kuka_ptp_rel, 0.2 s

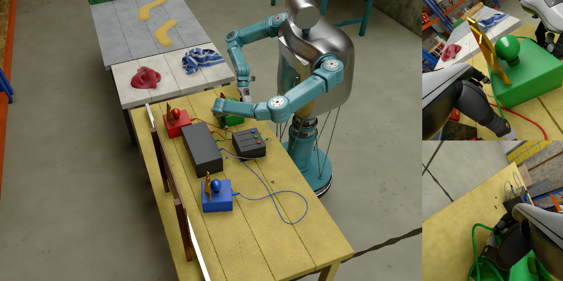R joints 64 41 -86 123 49 -50 -11, 381 -38 828, 28 1 -96, -1 100 0, 0, tips 18 38 105, 19 52 106, 7 45 63. L joints 87 19 -94 66 116 -55 -44, 530 19 863, -17 -2 -98, -15 99 0, 72, tips 15 12 123, 16 -105 124, 7 -44 74. Torso joints 280. Base. Camera 972 1372 2159, -19 -68 -71, -94 32 -6

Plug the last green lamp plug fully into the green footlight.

R: PTP_REL {A1 -2.89, A2 -0.19, A3 0.23, A4 2.44, A5 -10.08, A6 -1.97, A7 3.94}
R: SET_thumb({thumb_x 0.6, thumb_y 1.8, thumb_z -0.1})
R: SET_index({index_x 0.5, index_y -1.4, index_z -0.1})
L: PTP_REL {A1 -0.02, A2 -0.01, A3 0.02, A4 -0.06, A5 0.02, A6 -0.03, A7 -0.05}
L: GRIP(71.4)
